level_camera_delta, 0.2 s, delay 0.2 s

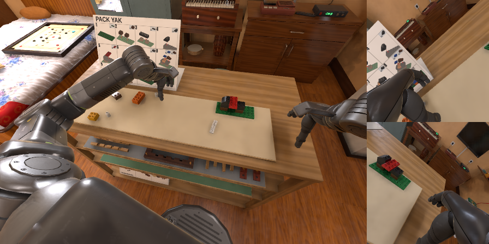R 343 422 276, 0 100 0, 24 0 97, 96, tips 15 -12 123, 21 106 124, 4 106 125, -13 107 122, -28 104 102. L -91 448 495, 0 100 0, -33 0 -95, 73, tips 15 -4 124, 24 -92 126, 6 -91 125, -10 -40 66, -22 -39 60. Base. Head 28 50. Camera 533, -3 81 59, 100 3 0

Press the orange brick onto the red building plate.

R500500500t500500500 L381507523500504500503t500503500i500500500m500499500r500500500l500500500 B500500500
